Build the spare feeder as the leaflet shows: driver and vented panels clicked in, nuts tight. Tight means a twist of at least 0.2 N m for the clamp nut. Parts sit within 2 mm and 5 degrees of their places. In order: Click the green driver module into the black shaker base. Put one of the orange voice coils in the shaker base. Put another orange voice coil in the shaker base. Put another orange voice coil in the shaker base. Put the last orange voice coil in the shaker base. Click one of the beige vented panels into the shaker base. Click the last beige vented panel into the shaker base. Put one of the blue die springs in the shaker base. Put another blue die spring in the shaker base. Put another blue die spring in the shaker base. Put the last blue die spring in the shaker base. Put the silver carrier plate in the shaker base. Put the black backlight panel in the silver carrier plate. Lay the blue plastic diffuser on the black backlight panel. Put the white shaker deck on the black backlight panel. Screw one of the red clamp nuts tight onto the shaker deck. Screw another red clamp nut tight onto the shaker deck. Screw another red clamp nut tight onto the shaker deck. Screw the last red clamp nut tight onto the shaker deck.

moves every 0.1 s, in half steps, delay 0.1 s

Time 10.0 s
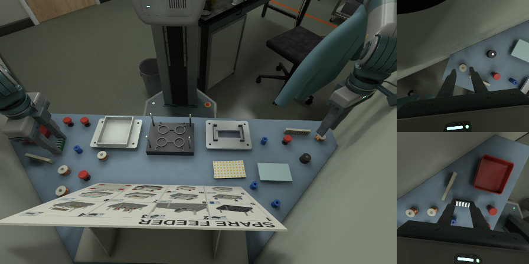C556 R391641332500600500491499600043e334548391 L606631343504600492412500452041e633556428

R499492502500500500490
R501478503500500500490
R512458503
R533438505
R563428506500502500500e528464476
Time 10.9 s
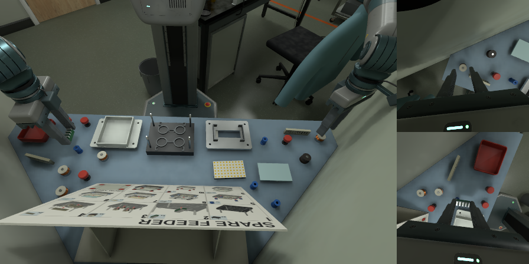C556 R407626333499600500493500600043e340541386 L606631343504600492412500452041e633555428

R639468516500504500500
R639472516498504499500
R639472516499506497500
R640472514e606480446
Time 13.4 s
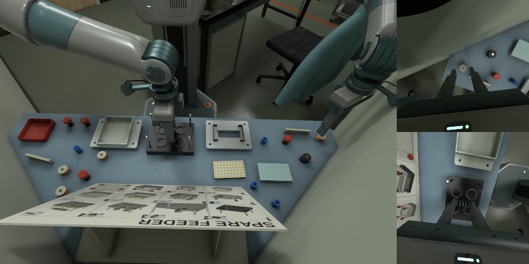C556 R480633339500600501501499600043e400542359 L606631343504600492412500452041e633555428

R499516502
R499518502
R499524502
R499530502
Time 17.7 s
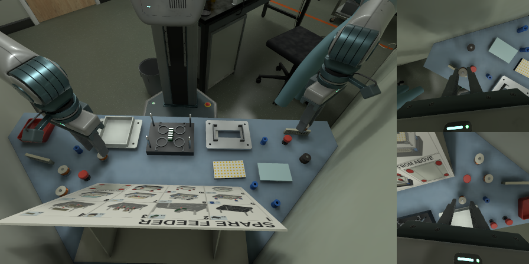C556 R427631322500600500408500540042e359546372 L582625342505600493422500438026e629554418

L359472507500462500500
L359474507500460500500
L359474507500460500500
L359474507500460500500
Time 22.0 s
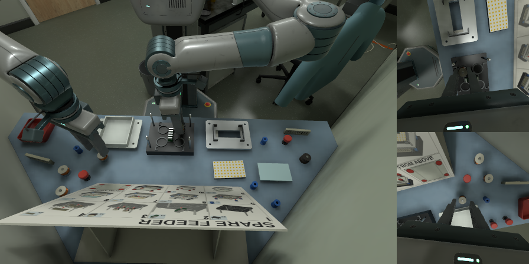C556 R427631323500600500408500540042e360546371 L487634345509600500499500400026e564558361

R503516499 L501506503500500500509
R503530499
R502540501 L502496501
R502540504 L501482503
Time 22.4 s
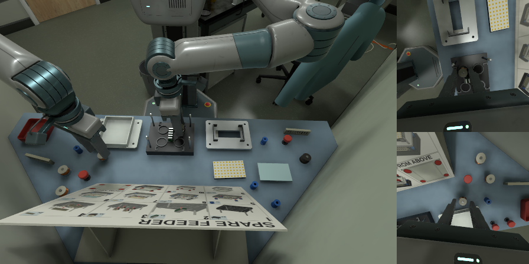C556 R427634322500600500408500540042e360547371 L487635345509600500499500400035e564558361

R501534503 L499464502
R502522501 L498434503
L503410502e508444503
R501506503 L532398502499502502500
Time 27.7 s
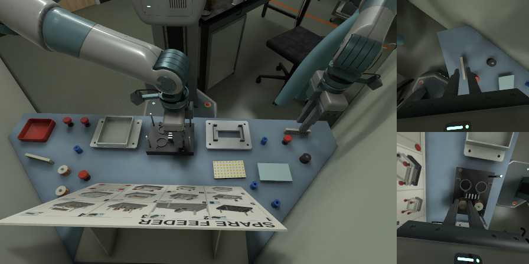C556 R487634333500600500501500600027e408544358 L588631348500600500493500400022e631557421

hold
R499502502500500500510
R499502502500500500508
hold
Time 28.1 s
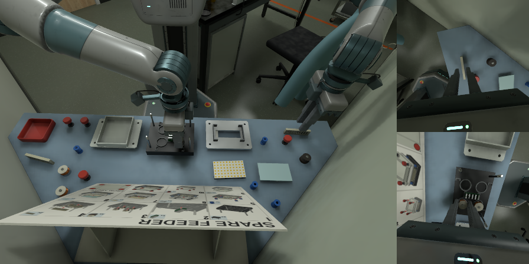C556 R487634333500600500501500600037e408545358 L588631348500600500493500400022e631557421

hold
R498490503
R498476503
R494454501e501470503 L499496502
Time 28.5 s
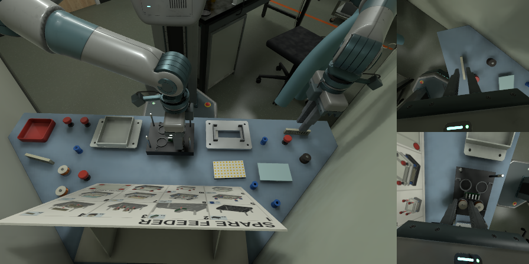C556 R487635333500600500501500600035e408545358 L588631348500600500493500400022e631557421

R489430498
R470416487499498502500
R440414474499494502500
R411430460501488503500
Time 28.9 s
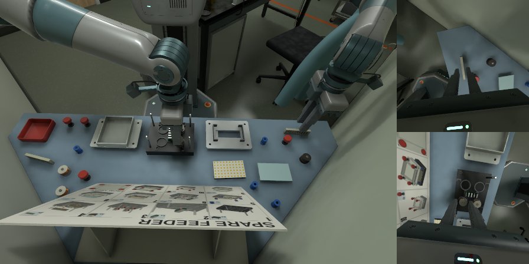C556 R486626332500600500501500600035e407539359 L588631348500600500493500400022e631556421

R388454452501484503500
R378478445501482503500
R372496443499482504500
R370506442499480504507
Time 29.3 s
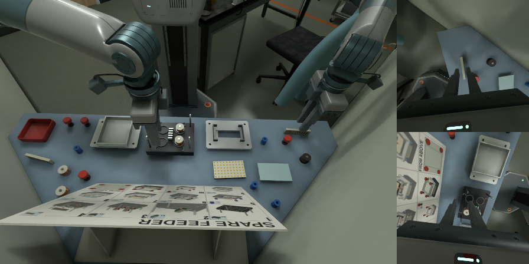C556 R470617325499600500493500600035e394535361 L588631348500600500493500400022e631556421

R370510442500480507500
R370510442498480506500e440512515
R370512442498480506500e444512516
R370512442498480506500e446514517
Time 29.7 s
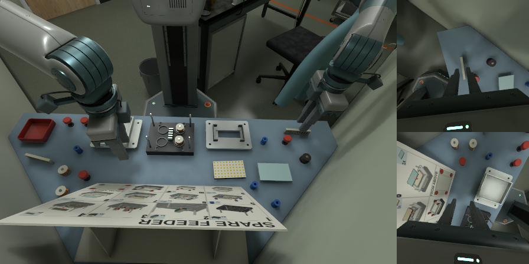C556 R449618315496600500482500598042e383537363 L588631348500600500493500400022e631556421

R370512442499480504500e452518514
R370516442499480504500
R371520441498482503500
R380528446498484503500
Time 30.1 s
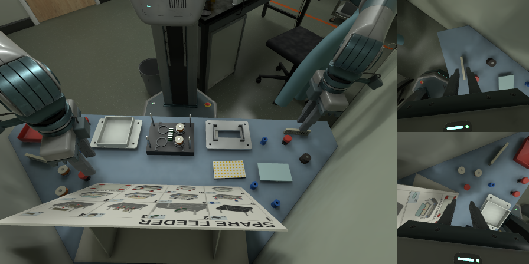C556 R429620305494600499471499596042e373539366 L588631348500600500493500400022e631557421

R392538452498488503500
R416544463
R446544476
R470534487
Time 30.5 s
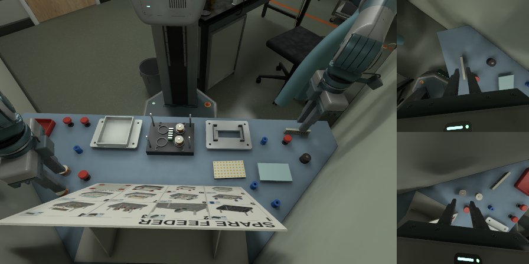C556 R411626296492600498464499593042e368544367 L588631348500600500493500400022e631557422

R485522497
R493510500
hold
hold
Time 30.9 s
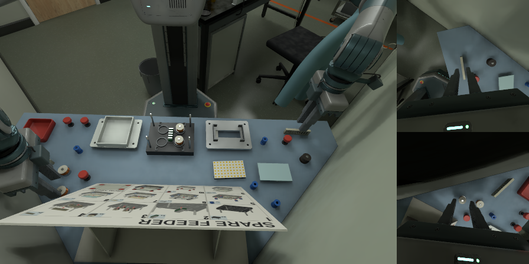C556 R407631295492600498464499593042e367547367 L588631348500600500493500400022e631557422

hold
R499508502
R500516500
R499532502
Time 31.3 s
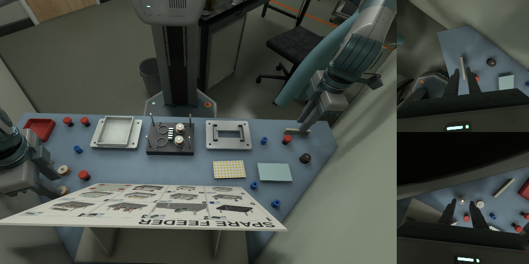C556 R407632294492600497464500593042e367547367 L588631348500600500493500400022e631557422

R497542501
R496542502
R496532499
R497522501
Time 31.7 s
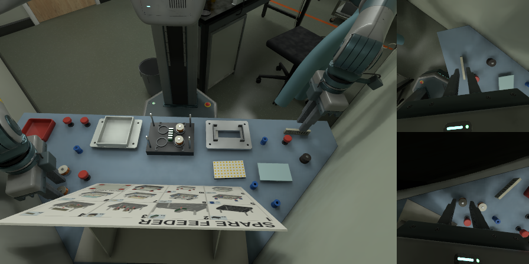C556 R407638294492600498464499593042e368551367 L588631348500600500493500400022e631557422

R497512501
hold
hold
R498500503500500500460
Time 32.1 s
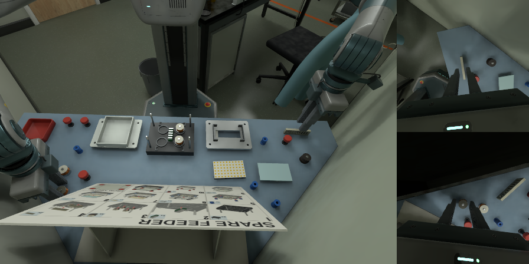C556 R407640294492600497464499593042e369552367 L588631348500600500493500400022e631557422

R498498503500500500460
R498498503500500500473
hold
R499496502
R499484502
R504466505
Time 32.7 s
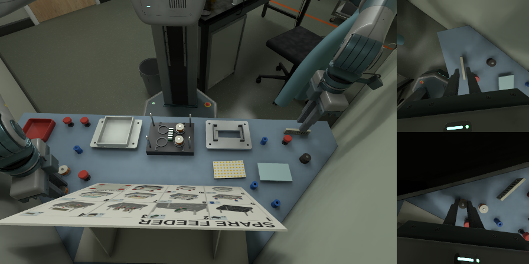C556 R407641294492600497464499593026e368552367 L588631348500600500493500400022e631557422

R522442514
R542426528498504499500
R569420544500510500500e516444498
R592424557500516500500
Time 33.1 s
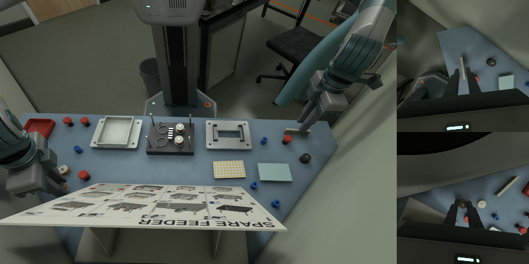C556 R410634296492600497464500593026e368548367 L588631348500600500493500400022e631557422

R609436568502518501500
R617446573500520500500
R620454575500522500500
R622456577501524498500
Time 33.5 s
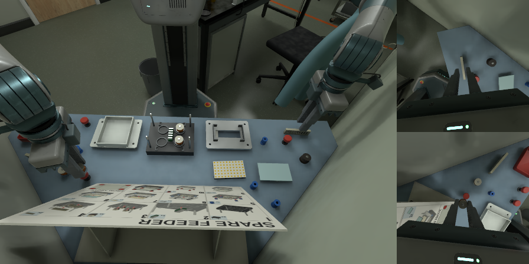C556 R426623305491600497473500596026e372539366 L588631348500600500493500400022e631556422

R622458577501524498500
R623458575501522498500
R623462575501522498500e580466484
R624472578501522498500e586476483
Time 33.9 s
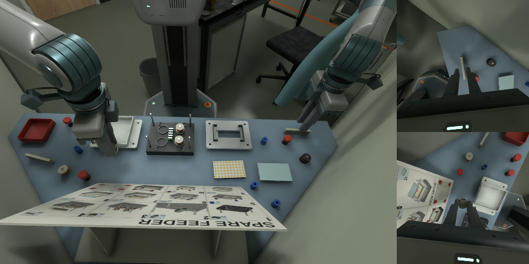C556 R446616317491600498486500599026e381534364 L588631348500600500493500400022e631556421

R620498575500520500500e589490482
R610528569500518500500e584512482
R581564552501514498500e571536480
R550588533e547550483
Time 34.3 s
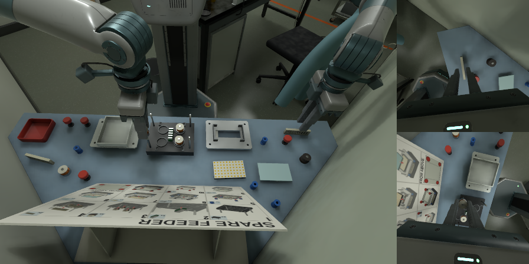C556 R466615329491600500498500600026e395531361 L588631348500600500493500400022e631556421

R522584517e528550487
R508568510e516542491
R502540504e509530494
R499520504
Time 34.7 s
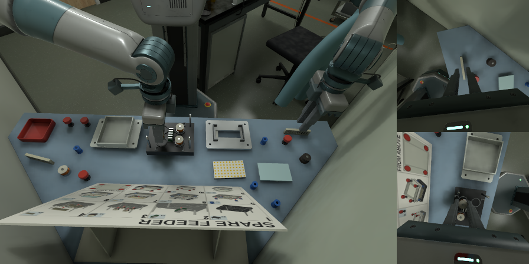C556 R473628333491600501501499600026e401538359 L588631348500600500493500400022e631557421

R499508502
hold
hold
hold
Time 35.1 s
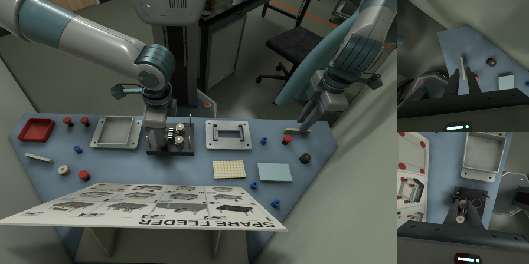C556 R473631333491600501501500600026e401540359 L588631348500600500493500400022e631556421

hold
R499500502
R499502502
R499508502
R499512502
R499514502
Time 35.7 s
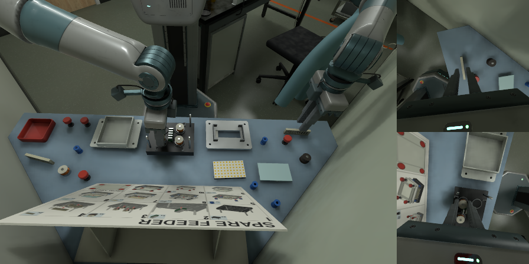C556 R473632333491600501501500600026e401540359 L588631348500600500493500400022e631556421

R499514502
R499510502
hold
hold
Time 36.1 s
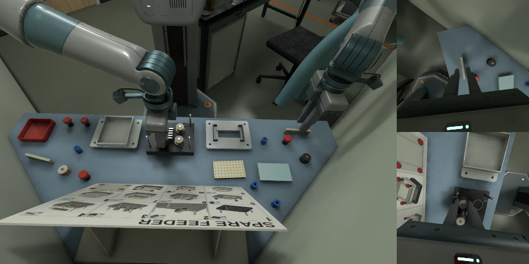C556 R473634333491600501501499600026e401542359 L588631348500600500493500400022e631556421

R499502502500502500510
R499502502500502500509
hold
hold
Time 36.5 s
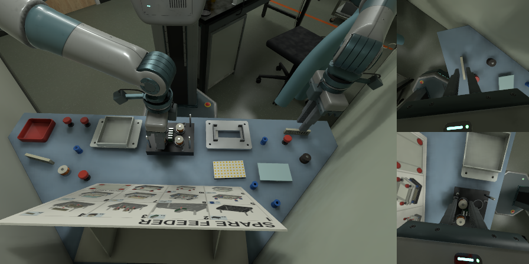C556 R473635333491600501502499600035e401542359 L588631348500600500493500400022e631556421

R498494503
R499484504
R501468503
R500440500
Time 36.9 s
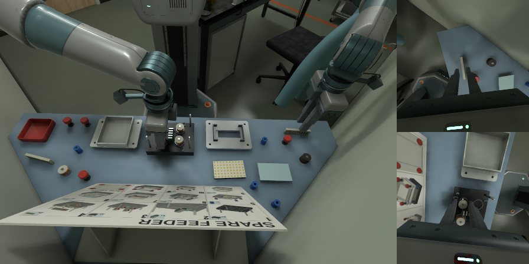C556 R473634333491600501502500600035e401542359 L588631348500600500493500400022e631556421

R492418497
R465410488
R431414478499500497500
R398440468
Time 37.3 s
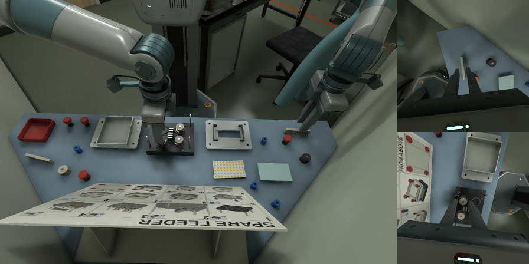C556 R472623332491600500502500600035e399536360 L588631348500600500493500400022e631556421

R377466464501500496507
R370492461501500496500e398504526
R365506461501500496500e399512529
R365514461501500496500e402520531 L499498502
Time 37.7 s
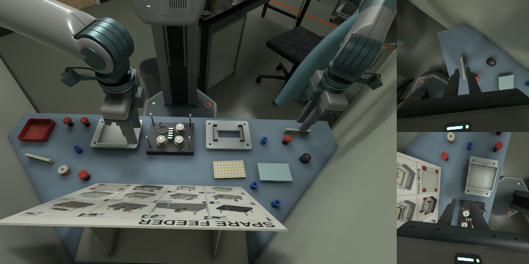C556 R454616326494600500502500600042e383533364 L588631348500600500493500400022e631556421

R365516461499500494500e410522531
R365518461
R365518461499500494500
R365522461
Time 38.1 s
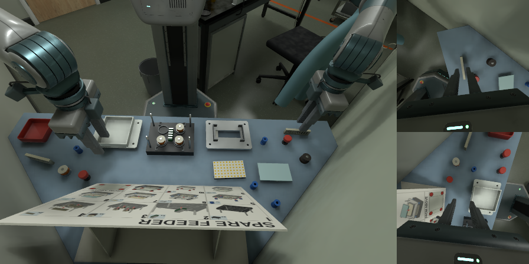C556 R433618319497600500502500600042e367535369 L588631348500600500493500400022e631557421

R367526462
R379536465499500497500
R398544473
R428546481
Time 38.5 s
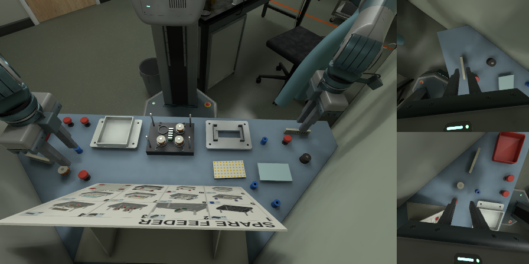C556 R412623313499600501502499600042e356540375 L588631348500600500493500400022e631557421

R457542488
R479530496
R491518499
hold
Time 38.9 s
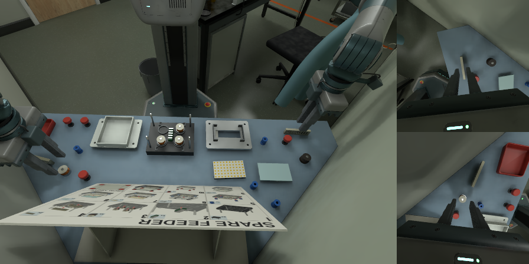C556 R403630310500600501502499600042e352545376 L588631348500600500493500400022e631557421

hold
hold
hold
R501506503
R501516503
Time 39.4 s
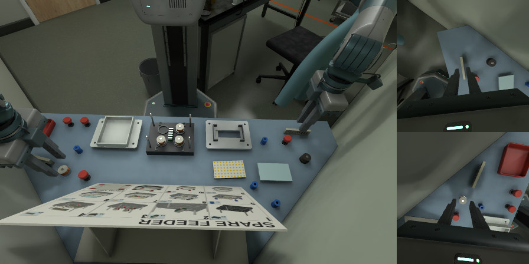C556 R402631310499600500502500600042e352546376 L588631348500600500493500400022e631557421

R501532503e505516496
R498542503e506520494
R498542503e506522494
R499534502e505520496
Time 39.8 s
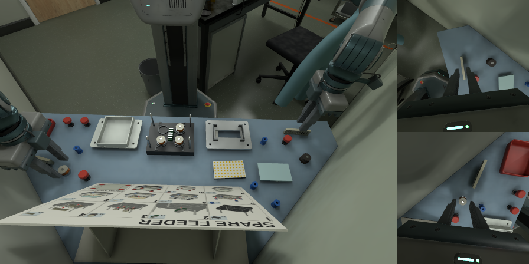C556 R403635310500600501502500600042e352548376 L588631348500600500493500400022e631556421

R499524502e508514496
Le499498494
R499506502
hold
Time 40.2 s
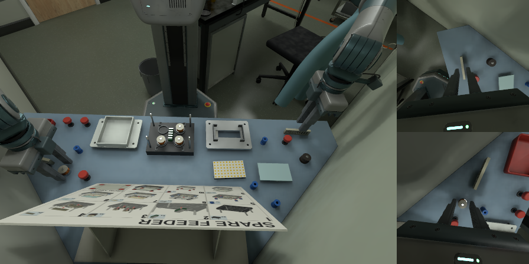C556 R403641310499600501502499600042e353550375 L588632348500600500493500400022e631557421

hold
R498500503500500500460
R499498502500500500460
R499498502500500500463
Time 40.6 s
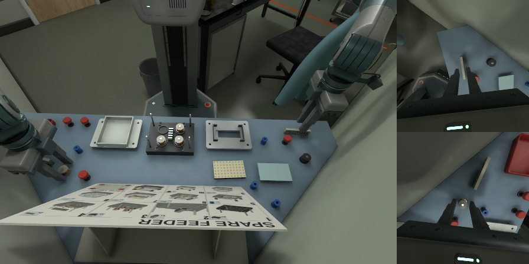C556 R403641310499600500502500600037e353549375 L588631348500600500493500400022e631556421

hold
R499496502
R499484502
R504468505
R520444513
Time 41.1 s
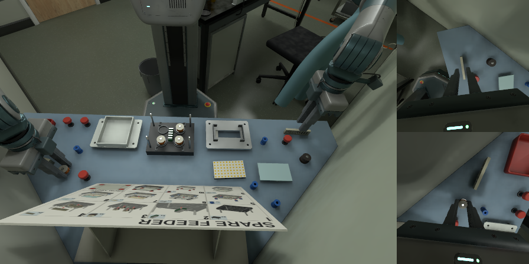C556 R403640310499600501502499600026e353549375 L588631348500600500493500400022e631556421

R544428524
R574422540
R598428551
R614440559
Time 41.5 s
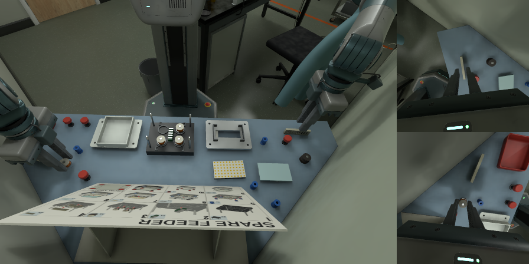C556 R408631313499600500502500600027e354544375 L588631348500600500493500400022e631556421

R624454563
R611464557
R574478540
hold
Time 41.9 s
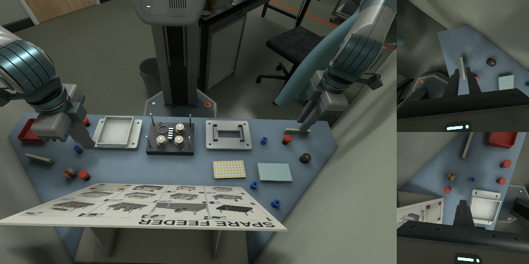C556 R428622322499600500502500600000e361538372 L588631348500600500493500400022e631556421

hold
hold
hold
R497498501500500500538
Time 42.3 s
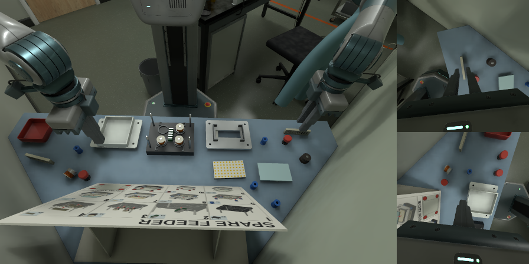C556 R432621325499600500502500600000e363537371 L588631348500600500493500400022e631556421

R489498495500498500500
R477500487500492500500
R460500478500474500500
R446502466498452499500
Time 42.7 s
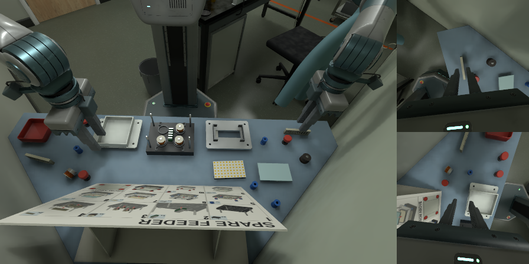C556 R431621324499600500501500600038e362538371 L588631348500600500493500400022e631556421

R432502457498430499500
R426504453498416499500
R422506451500408500500
R422512451500406500500
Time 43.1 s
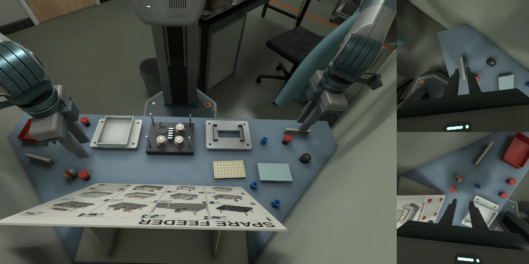C556 R421621317500600500468500595038e358540373 L588631348500600500493500400022e631556421

R429524455500412500500
R439536462498424499500e497526498
R457538474498446499500e499524497
R476536486
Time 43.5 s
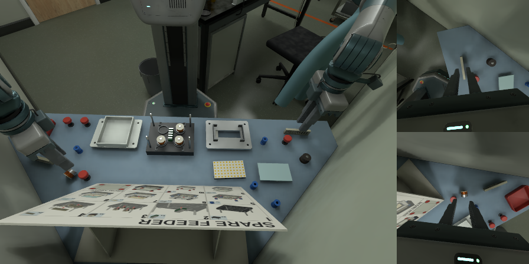C556 R410625309500600501427500568038e356545374 L588631348500600500493500400022e631556421

R488526497499486502500
R496516499
hold
hold
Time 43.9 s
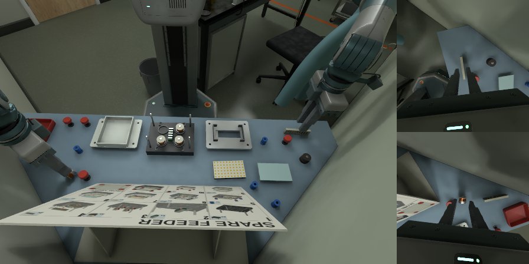C556 R407630307500600500418500557038e355547374 L588631348500600500493500400022e631556421

hold
hold
R499510502500498500500
R499522502500494500500
R499540502
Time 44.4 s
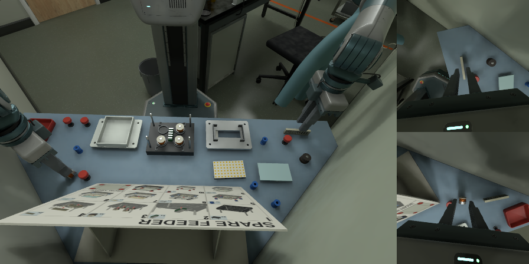C556 R407631307500600500418500557038e356548374 L588631348500600500493500400022e631556421

R499550502498494499500
R499550502
R498540503
R498526503
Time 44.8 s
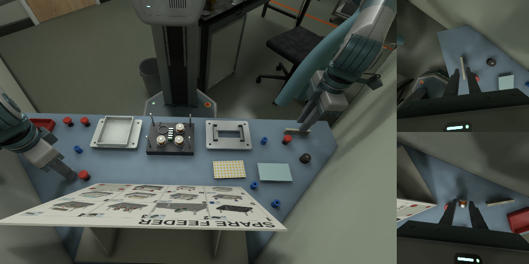C556 R407638307500600500416500554038e356552373 L588631348500600500493500400022e631556421

R497514501500500500462
hold
R499502502
hold
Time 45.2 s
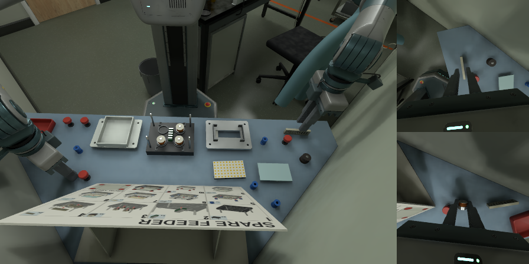C556 R407641307500600500416500554027e356554373 L588631348500600500493500400022e631556421

R499500502
R499490502
R499476502
R501448503
R509426504500506500500
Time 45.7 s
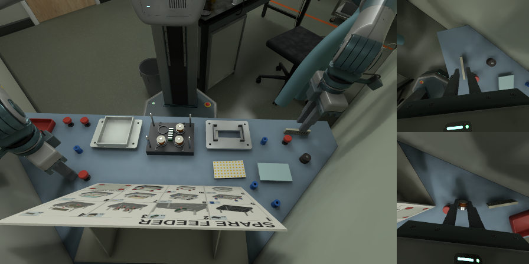C556 R407640307500600500416500554027e356553373 L588631348500600500493500400022e631556421

R537422510500526500500
R568434514500548500500
R593460519500566500500e552470472
R605484519500578500500
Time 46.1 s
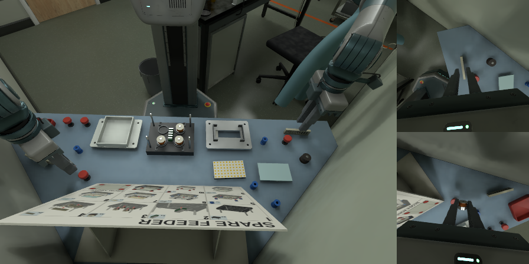C556 R414628308500600500426500567027e357547373 L588631348500600500493500400022e631556421

R608502522500584500500
R608514522501586498500
R608524522499588497500
R604534521499586497500
